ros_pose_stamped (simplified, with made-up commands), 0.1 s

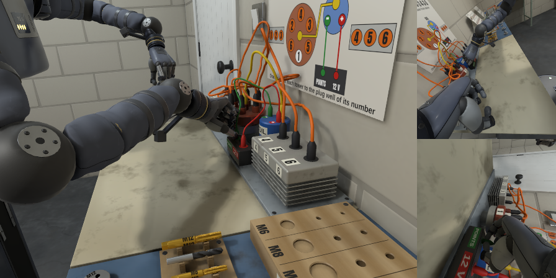R 575 -78 58, 75 -17 -64, 22 98 1, 0, tips 17 36 107, 18 57 110, 6 46 62, -10 43 56, -22 42 51. L 393 243 142, -16 -6 -98, -34 94 0, 11, tips 17 -29 106, 18 -65 107, 7 -44 74, -10 -40 66, -22 -39 59. Base. Camera 372 -721 321, 18 91 -37, 98 -21 -6
right_pose: {position: {x: 0.5752, y: -0.0776, z: 0.0581}, orientation: {x: 0.102, y: 0.900, z: -0.045, w: 0.422}}
right_gripper: {position: 0.0000}
right_thumb: {thumb_x: 0.0167, thumb_y: 0.0362, thumb_z: 0.1069}
right_index: {index_x: 0.0181, index_y: 0.0567, index_z: 0.1102}
right_middle: {middle_x: 0.0061, middle_y: 0.0456, middle_z: 0.0621}
right_ring: {ring_x: -0.0101, ring_y: 0.0431, ring_z: 0.0561}
right_little: {little_x: -0.0217, little_y: 0.0416, little_z: 0.0509}
left_pose: {position: {x: 0.3927, y: 0.2425, z: 0.1421}, orientation: {x: 0.171, y: -0.981, z: 0.017, w: 0.086}}
left_gripper: {position: 0.0108}
left_thumb: {thumb_x: 0.0173, thumb_y: -0.0287, thumb_z: 0.1057}
left_index: {index_x: 0.0175, index_y: -0.0651, index_z: 0.1074}
left_middle: {middle_x: 0.0067, middle_y: -0.0438, middle_z: 0.0737}
left_ring: {ring_x: -0.0099, ring_y: -0.0401, ring_z: 0.0661}
left_little: {little_x: -0.0217, little_y: -0.0393, little_z: 0.0591}
base: {forward: 0.0000, left: 0.0000, turn_left: 0.000}

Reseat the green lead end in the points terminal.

right_pose: {position: {x: 0.5754, y: -0.0806, z: 0.0520}, orientation: {x: 0.102, y: 0.901, z: -0.048, w: 0.418}}
right_gripper: {position: 0.0005}
right_thumb: {thumb_x: 0.0205, thumb_y: 0.0597, thumb_z: 0.0903}
right_index: {index_x: 0.0242, index_y: 0.0314, index_z: 0.0901}
right_middle: {middle_x: 0.0061, middle_y: 0.0458, middle_z: 0.0615}
right_ring: {ring_x: -0.0102, ring_y: 0.0433, ring_z: 0.0560}
right_little: {little_x: -0.0212, little_y: 0.0416, little_z: 0.0509}
left_pose: {position: {x: 0.3937, y: 0.2419, z: 0.1420}, orientation: {x: 0.171, y: -0.981, z: 0.016, w: 0.087}}
left_gripper: {position: 0.0110}
left_thumb: {thumb_x: 0.0174, thumb_y: -0.0288, thumb_z: 0.1057}
left_index: {index_x: 0.0174, index_y: -0.0649, index_z: 0.1074}
left_middle: {middle_x: 0.0067, middle_y: -0.0436, middle_z: 0.0730}
left_little: {little_x: -0.0213, little_y: -0.0395, little_z: 0.0586}
